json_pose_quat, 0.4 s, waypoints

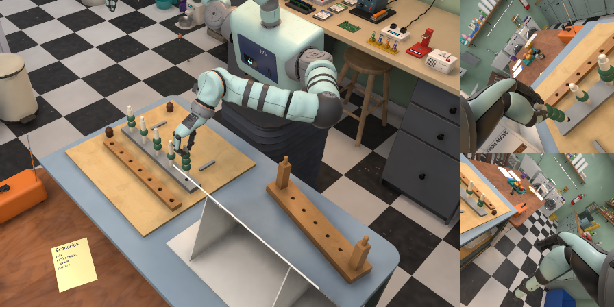R 411 -376 293, 0 0 -100, 100 0 0, 81, tips 13 -10 103, 18 89 104, 3 90 105. L 598 198 145, 0 1 -100, -100 -2 0, 10, tips 13 -28 104, 18 -52 105, 4 -50 105. Base. Camera 1132 942 993, -50 -53 -69, -75 66 4
{"right": {"position": [0.411, -0.376, 0.293], "rotation": [0.001, -0.707, -0.707, 0.000], "gripper": 0.081, "thumb": [0.013, -0.010, 0.103], "index": [0.018, 0.089, 0.104], "middle": [0.003, 0.090, 0.105]}, "left": {"position": [0.598, 0.198, 0.145], "rotation": [0.001, -0.716, 0.699, 0.004], "gripper": 0.010, "thumb": [0.013, -0.028, 0.104], "index": [0.018, -0.052, 0.105], "middle": [0.004, -0.050, 0.105]}, "base": [0.000, 0.000, 0.000]}

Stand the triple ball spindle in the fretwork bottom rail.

{"left": {"position": [0.580, 0.219, 0.166], "rotation": [0.001, -0.710, 0.704, 0.001], "gripper": 0.000, "thumb": [0.013, -0.031, 0.103], "index": [0.017, -0.049, 0.104], "middle": [0.003, -0.050, 0.105]}}
